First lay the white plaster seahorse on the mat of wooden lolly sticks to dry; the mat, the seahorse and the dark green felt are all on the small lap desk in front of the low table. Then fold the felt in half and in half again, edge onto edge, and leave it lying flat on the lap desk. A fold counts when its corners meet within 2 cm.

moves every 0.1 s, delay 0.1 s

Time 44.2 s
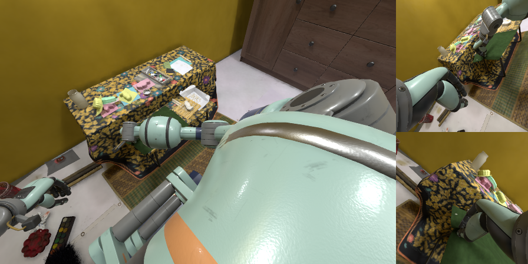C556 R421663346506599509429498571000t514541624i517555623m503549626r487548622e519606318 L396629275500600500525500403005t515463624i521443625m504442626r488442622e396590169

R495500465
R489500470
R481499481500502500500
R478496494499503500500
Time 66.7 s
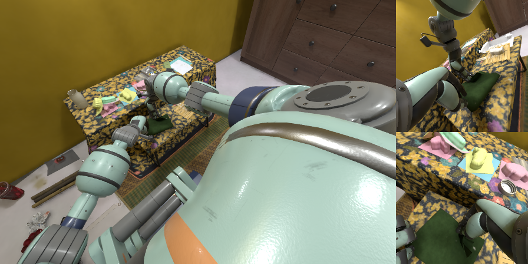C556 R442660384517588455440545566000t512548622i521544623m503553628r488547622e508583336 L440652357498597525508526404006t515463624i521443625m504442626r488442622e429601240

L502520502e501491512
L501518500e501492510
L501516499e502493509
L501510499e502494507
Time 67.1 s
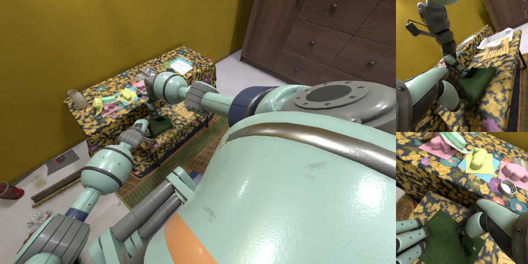C556 R442660384517588455439545566000t512548622i521544623m503553628r488547622e508583336 L440661359498597526508526404006t515463624i521443625m504442626r488442622e430598244

hold
hold
hold
L501502499
L501505499
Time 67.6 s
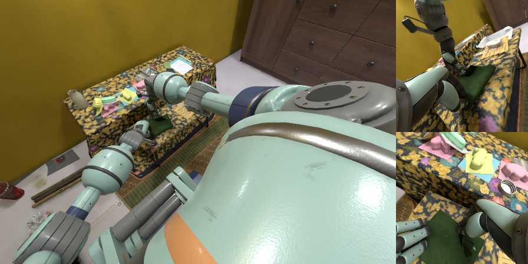C556 R442660384517588455439545566000t512548622i521544623m503553628r488547622e507583336 L440662359498597526508526404005t515463624i521443625m504442626r488442622e430597245

L502506500
L502507500t500501501
L501506500
Lt499502501
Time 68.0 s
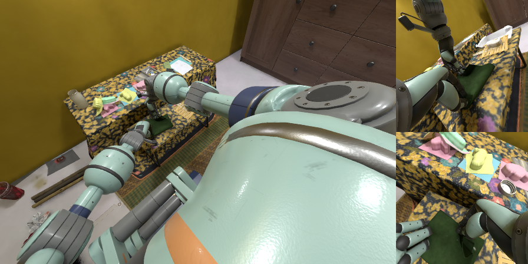C556 R442660384517588455439545566000t512548622i521544623m503553628r488547622e507583336 L440664360498596526508526404004t516462624i521443625m504442625r488442622e432597246

Lt498503501
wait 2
Rt508530482i498485491m502483490r500501500 Lt497504501
Rt505512493i500500499m501495495r499508500
Rt503490501i500513502m500507497r500512500
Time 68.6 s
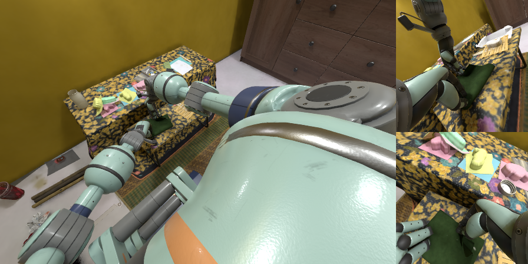C556 R442660384517588455439545566000t512548622i521545624m504554629r488548622e507583336 L440664360498596526508526404005t516462624i521443625m504442625r488442622e432597246

Rt503481503i501514501m500512499r500514500 Lt497504500m500500499
Rt504478504i501515502m501509498 Lt497505500
Ri500511501m501504498r500506500
Rt500496500 L500504497m500500501
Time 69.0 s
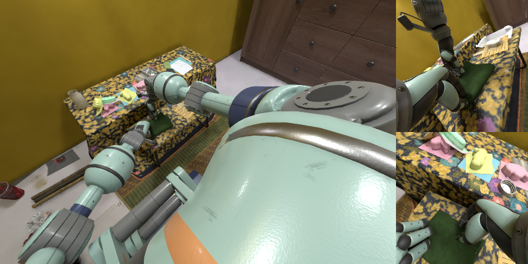C556 R442660384517588455439545566018t515530625i522561625m504566626r487563622e507583336 L440664360498596526508526404005t516463624i521443625m504443625r488442622e432597246

Ri499502500m500499500 Lt499500500i500501499r500502500
R502498499503500502500 Lt500494499i500504499m500501500r500504500
R500496501507500505500t500501500 Lt500489497i500506498m500502498r500504500
R499495502510500507500i500501500
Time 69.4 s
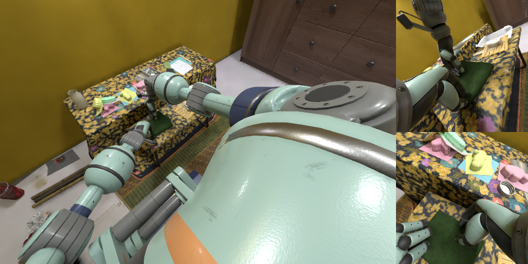C556 R442660385516589458439542567021t515529624i521564625m504565625r487565622e509584336 L440664360498597526508526404000t516459623i521445624m504443625r488445622e432597246

R498493502511500508500 Lt500495498m500502499r500502500
R499491501511500507500 Lt500499500i499502500m500500501
R501484499511500503500 Lt500501500i499501500
R502477497511500499500 Lt500501501
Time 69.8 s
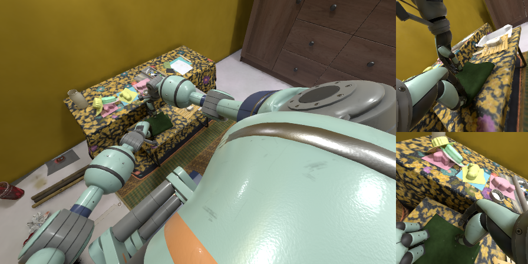C556 R441656386507596473435525572021t515529624i521565625m504565625r487565622e521590336 L440664359498597526508526404000t515456622i521445625m504445624r488448622e432597246

R503474497510501497500 Lt500502501i500501500r500501500
R504478496509501496500 Lt500503501
R503486497 Li500501500
R502495499502500499500 Lt500504501
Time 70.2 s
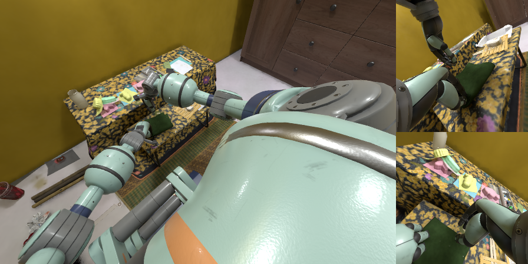C556 R442647385511599487437517576021t515529624i521565625m504565625r487565622e528591337 L440664359498597526508526404000t515457622i521445625m504445625r488448622e432597246

hold
Li501500500
Lt500504502m500499501
Li500499500
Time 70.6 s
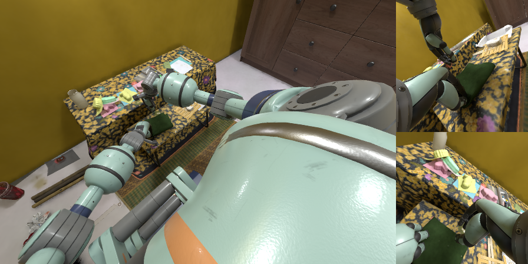C556 R442646385511599488437517576021t515529624i521565625m504565625r487565622e529591337 L440664359498597526508526404000t516458623i521445625m504445625r488449622e432597246

hold
Lr500501500
R508502494 Li500501500
R518503486502502501500
R527504479503503501500e530509497
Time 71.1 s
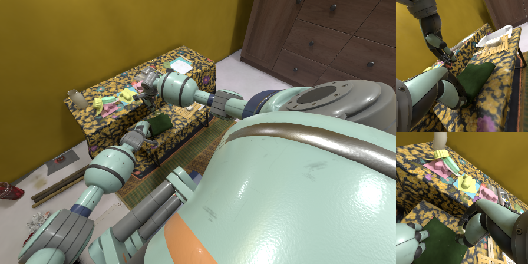C556 R443646384511599488437517576021t515529624i521565625m504565625r487565622e530591337 L440664360498597526508526404000t516458623i521444625m504444625r488449622e432597246

R531505476504503501500
R531507476504503501500
R529509477503503502500
R521514484502502501500
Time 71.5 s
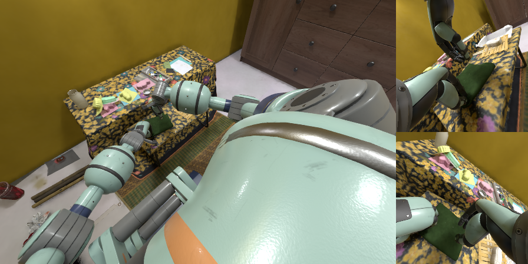C556 R454648375509599493440511579021t515529624i521565625m504565625r487565622e546595335 L440664360498597526508526404000t516458623i521445625m504444625r488450622e432597246

R513520491
R506522496
R503520498
R501518499
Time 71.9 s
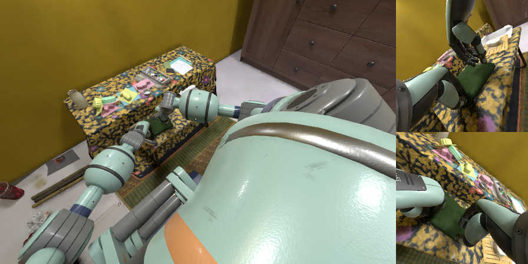C556 R460655371508600494441509580021t515529624i521565625m504565625r487565622e552598332 L440664360498596526508526404000t516458623i521445625m504444625r488450622e432597246

R501517499
R501517498
R501517499
R502512499
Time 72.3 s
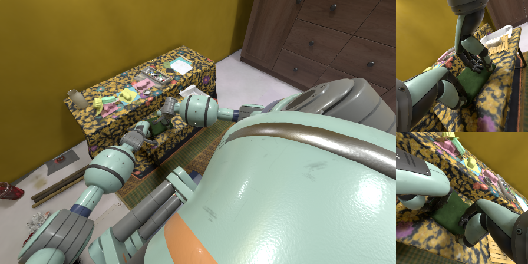C556 R460662370508600494441509580021t515529624i521565625m504565625r487565622e551600330 L440664360498596526508526404000t516458623i521445625m504444625r488450622e432597246

hold
R502503499
hold
R501501500500500500500
hold
Ri500500501
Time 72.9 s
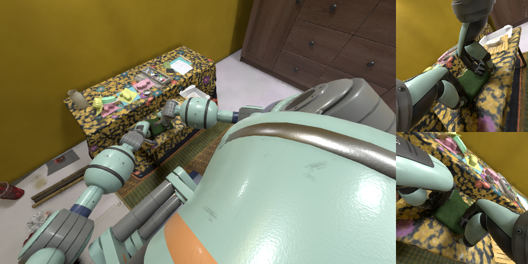C556 R460664370508600495441509580020t515529624i521564626m504564625r487565622e551601329 L440664360498596526508526404000t516458623i521445625m504444625r488450622e432597246

Rm499500500
R501501500
hold
Ri500501500
Rm501500500
hold
Rt500497500i500504500m500503500r500503500 L500497497t499504501r500499500
Rt500495500i500507500m500505500r500505500 L498485494t499507501i500496500m500497500r500494500e482493497
Ri500508500 L496475489t499510501i500492500m500493500r500489500e470490492
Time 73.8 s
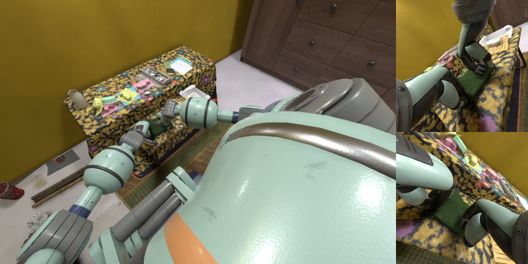C556 R460664370508600495441509580023t515528624i521565625m504566625r487566622e551601329 L440663359498597526508526404000t515460624i521445625m504444625r488449622e432597246

Ri500508500m500503500 L494470484499499500500t500509500i500491500m500493500r500492499e467491487
R500496500m500502500 L492473475498498500500m500495500r500492500
R501486499 L488478465497498500500r500495500
R500476500 L485483456496497499500
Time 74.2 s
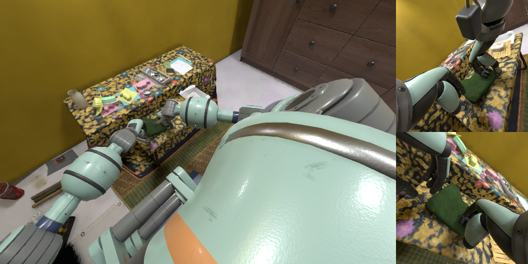C556 R460662370508600495441509580031t515524624i521572625m504570625r487570622e551601329 L436651351497597525510525404019t515470624i521436625m504436625r488438621e419595239

R497470500i500498500 L483484453495496499500
R489472501i500496500 L483484453495495499500e471495465
R477479501502499501500m500499500 L483485453495496499500
R466488501503498502500 L482485452495496499500
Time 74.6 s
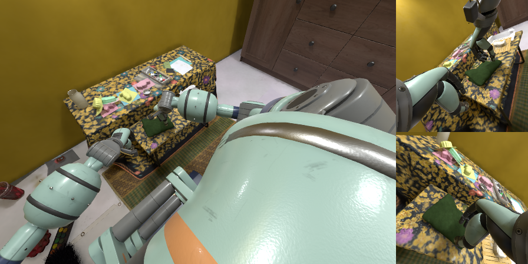C556 R457651370508600495441508580031t515524624i521570625m504570625r487570622e551598332 L429644331497598519516519403020t515470624i521435625m504436625r488435621e406595223

R460494501504498502500 L482485452495496499500
R461498502504499502500 L483486454495496499500
R465502501504499502500 L483486456495496499500e481486467
R473508501503499502500 L486488462496496500500e483486471
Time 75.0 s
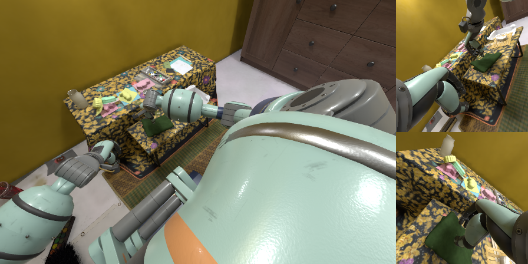C556 R441649372505600501439503579030t515524624i521569625m504569625r487570622e538599332 L421638312498599512522512403020t515470624i521435625m504436625r488435621e397592207

R483516500 L489490471497497500500e488489478
R493521500 L494495481
R499520500 L497498492498500500500
R501518499 L500500498
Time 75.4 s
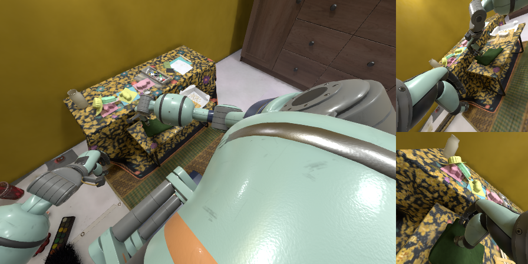C556 R434655372504600503438501579030t515524624i521569625m504569625r487570622e529600329 L417634301498600509525509404020t515470624i521435625m504436625r488435621e391588197

R501517500 L501500500
R501517500
R501518499
R501515499
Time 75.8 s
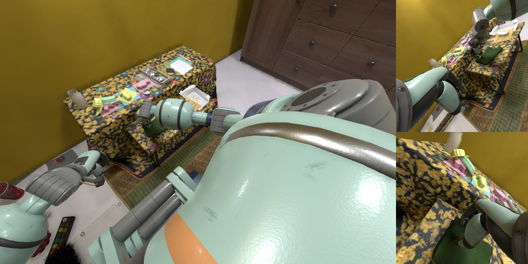C556 R434662372504600503438500579030t515524624i521569625m504569625r487570622e528601327 L417634300498600508525508403020t515470624i521435625m504436625r488435621e391588197

R501508499
hold
Ri500501501
hold
R502497499t500496500i500506500m500505500r500504500
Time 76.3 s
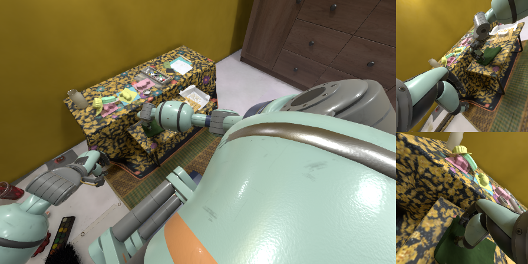C556 R434664372504600503438500579030t515524624i521568625m504569625r487570622e527602326 L417634301498600508525508403020t515470624i521435625m504436625r488435621e391588197

R502486500t500492500i500511500m500510500r500508500
R502475500t500490500i500511500m500508500e499492509
R502467501t500495500i500504500m500503500
R509467502t500499500i500499500
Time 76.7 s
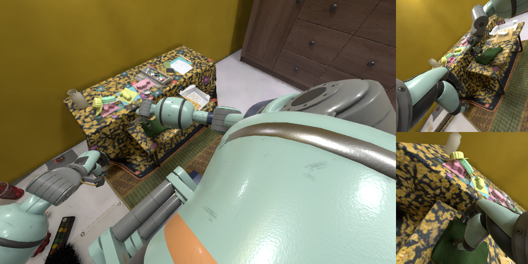C556 R434657372504600503438500579047t515516624i521579625m504577625r487577622e529601328 L417634301498600508525508403020t515470624i521435625m504436625r488435621e391588197

R521471507498500503500t500501500
R533477510496500505500
R543482513495500506500i500499500
R547486514494500507500
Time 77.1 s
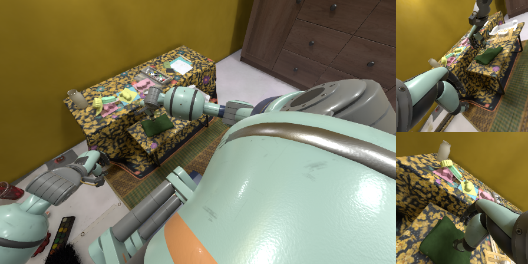C556 R444645375499600500438500579046t515516624i521577625m504577625r487578622e539598333 L417634300498600508525508403020t515470624i521435625m504436625r488435621e391588197

R549487515494500507500
R548488514494500507500e544482507
R546488513495500506500
R541490512496500505500
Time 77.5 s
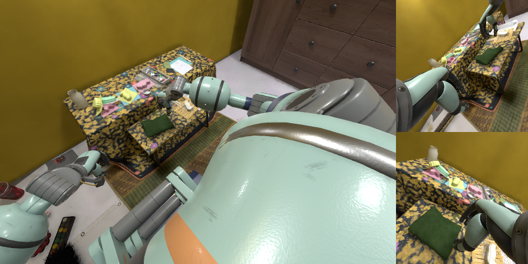C556 R463640380489599492438500579046t515516624i521577625m504577625r487578622e561593335 L417634301498600508525508403020t515470624i521435625m504436625r488435621e391588197

R531492509496500505500
R520495506
R510498503
hold
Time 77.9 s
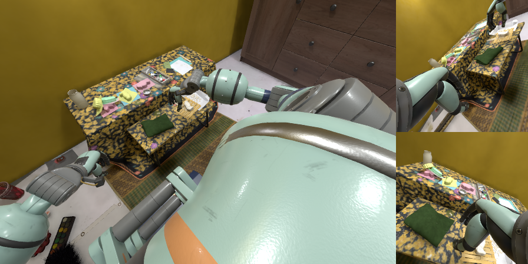C556 R474637383484598488438500579046t515516624i521577625m504577625r487578622e574585336 L417634300498600508525508403020t515470624i521435625m504436625r488435621e391588197

hold
hold
L505503511501501500500t500498500i500502500m500503500r500503500
L510506523502502500500t500496500i500504500m500505500r500505500
L514509535503503501500i500504500m500505500
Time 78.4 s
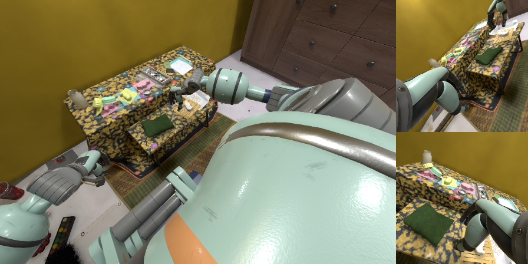C556 R475637383485598487438500579046t515516624i521577625m504577625r487578622e575585336 L417635302498600508524509403019t515470624i521436625m504436625r488436621e392588198

L517511541504503501500t500496500i500504500m500504500r500503500
L519512545505504501500t500498500i500501500m500501500r500502500
L519513546505504501500t501489496i500506498m500503498e519506539
L519512547505504501500t500499500i500502500m500501500e520503540
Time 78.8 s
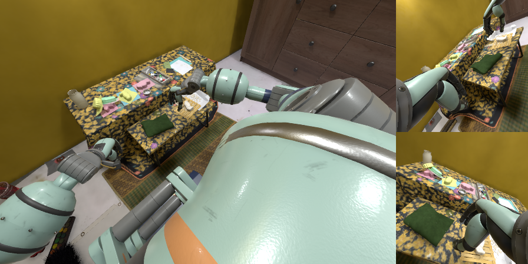C556 R475637383485598487438500579046t515516624i521577625m504577625r487578622e575585336 L424639319498599513520514403009t515465624i521440625m504442625r488441621e398593212

L519512547505504501500t500496499i500502499m500502499e522503540
L519512547505504501500t501491497i499505498m500503499
R500502498500501500500 L518512547505504501500t500504501i500498501m500499501
R498508489499502498500 L518511545505504501500t500499500i500500501m500500501
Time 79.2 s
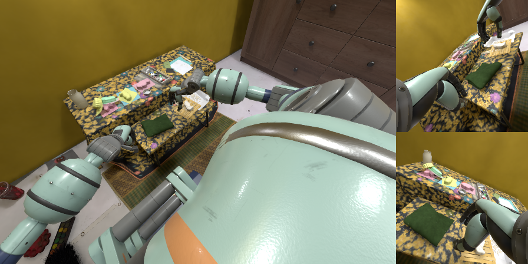C556 R475637383485598487438500579046t515516624i521577625m504577625r487578622e575585336 L432644338498598520514520403000t516458622i521445624m504444624r488442621e407594228

R495515477499503495500 L517513541504504501500t499507502i500497501m500498501
R492520468498504493500 L514516533503503501500i500499500
R490522464498505492500 L510518523e522493525
R490524463498506491500 L506521512502500500500m500499500e515492519
